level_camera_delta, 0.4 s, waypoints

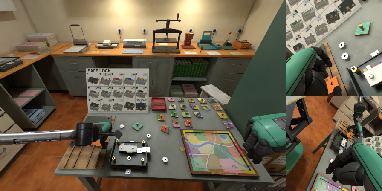R 289 314 155, 0 100 0, -100 0 9, 0, tips 15 59 118, 24 48 125, 5 40 120, -10 42 60, -21 41 54. L -172 519 342, 0 100 2, -3 2 -100, 29, tips 16 -17 107, 16 -78 108, 6 -44 74, -10 -40 66, -21 -39 60. Base. Head 6 34. Camera 1397, 0 60 80, 100 1 0

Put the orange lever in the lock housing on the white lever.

R500501500500500500500t501496502i498496498m501505503r500500500l500500500 L433544520499499500501t500501500i500500499m500500500r500500500l500500500 B500500500
